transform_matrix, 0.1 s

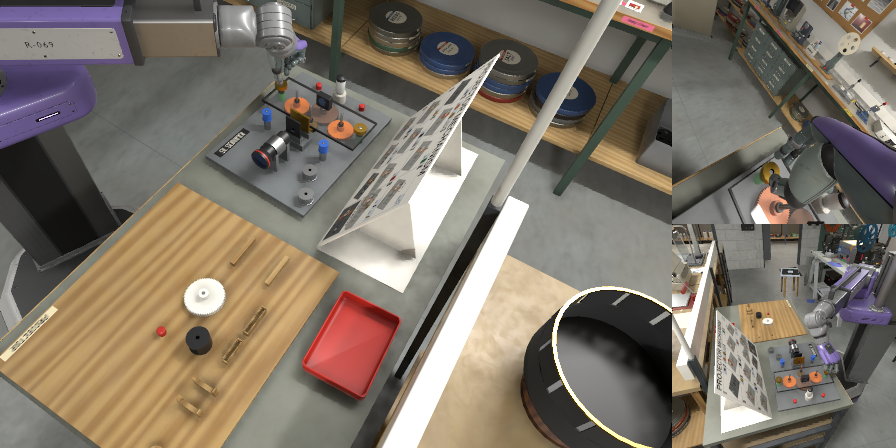R 250 590 89, 0 0 -100, -71 70 0, 20, tips 15 30 122, 24 65 123, 6 65 123, -9 31 76, -18 31 66. Base. Camera 1033 111 842, -42 37 -83, 59 80 6
matrix: -0.701 -0.714 0.003 0.250 -0.714 0.701 -0.001 0.590 -0.001 -0.003 -1.000 0.089; gripper: 0.020; thumb: 0.015 0.030 0.122; index: 0.024 0.065 0.123; middle: 0.006 0.065 0.123; ring: -0.009 0.031 0.076; little: -0.018 0.031 0.066
base: 0.000 0.000 0.000

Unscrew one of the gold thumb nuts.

matrix: -0.701 -0.713 0.002 0.250 -0.713 0.701 -0.002 0.591 0.000 -0.003 -1.000 0.091; gripper: 0.019; thumb: 0.015 0.031 0.122; middle: 0.006 0.066 0.123; ring: -0.009 0.031 0.078; little: -0.018 0.032 0.069
